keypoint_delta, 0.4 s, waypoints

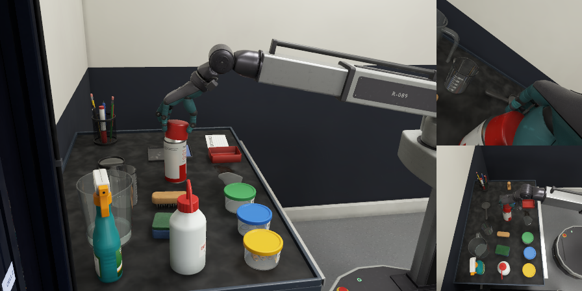R -107 398 1082, -4 100 0, -100 -4 5, 55, tips 16 13 122, 21 80 123, 4 85 123, -13 83 119, -27 82 106. Camera 565, 1 38 92, 100 -3 0

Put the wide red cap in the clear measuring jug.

R500457499485499501515500500t499513498i500495500m501491499r501496500l500497501
